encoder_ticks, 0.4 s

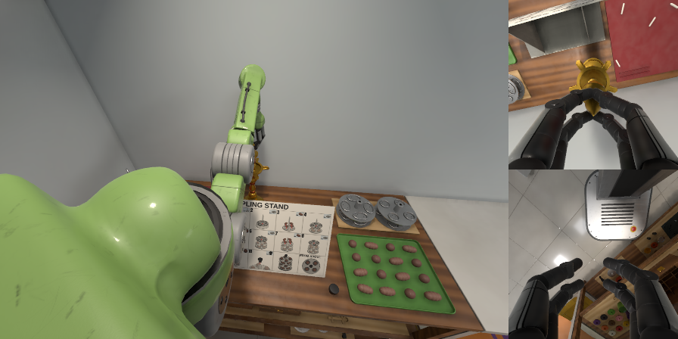R joints -10 -53 22 115 148 102 68, 192 -177 808, 0 0 -100, 0 100 0, 29, tips 18 -23 147, 18 23 146, -18 23 146, -18 -23 147. L joints 42 47 54 16 69 -159 -32, 507 578 1190, 0 0 -100, -50 87 0, 0, tips 19 3 145, 18 -6 147, -18 -5 146, -18 4 146. Torso joints 802. Base. Head 50 42. Camera 86 65 1656, 48 57 -67, 77 -64 0
1930,1449,2300,3360,3734,3213,2827,29,18,-23,147,18,23,146,-18,23,146,-18,-23,147,2523,2579,2657,2235,2837,244,1679,0,19,3,145,18,-6,147,-18,-5,146,-18,4,146,802,0,0,2048,2616,2526

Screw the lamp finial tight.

1928,1450,2300,3360,3734,3213,2830,29,18,-23,147,18,23,146,-18,23,146,-18,-23,147,2524,2575,2655,2244,2838,243,1124,0,18,-24,127,18,37,114,-18,33,116,-18,-36,115,802,0,0,2048,2616,2526
